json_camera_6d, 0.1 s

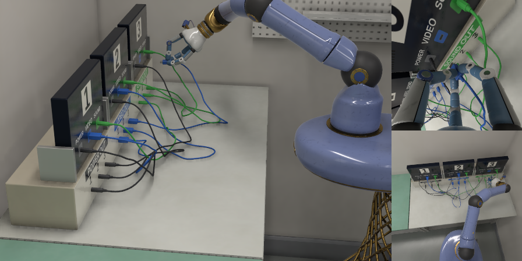R -92 -246 2112, -76 61 23, 65 69 32, 10, tips 0 -7 141, 15 3 145, -16 4 145. Base. Camera 1645, 1 -91 -42
{"arm": {"position": [-0.092, -0.246, 2.112], "rotation": [-0.036, -0.389, 0.920, 0.645, 0.694, 0.319], "gripper": 0.010, "thumb": [0.000, -0.007, 0.141], "index": [0.015, 0.003, 0.145], "middle": [-0.016, 0.004, 0.145]}, "base": [0.000, 0.000, 0.000]}

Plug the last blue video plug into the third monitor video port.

{"arm": {"position": [-0.131, -0.257, 2.129], "rotation": [0.063, -0.389, 0.919, 0.638, 0.724, 0.263], "gripper": 0.000, "thumb": [0.000, -0.007, 0.140], "index": [0.000, 0.000, 0.137], "middle": [-0.001, 0.001, 0.138]}, "base": [0.000, 0.000, 0.000]}
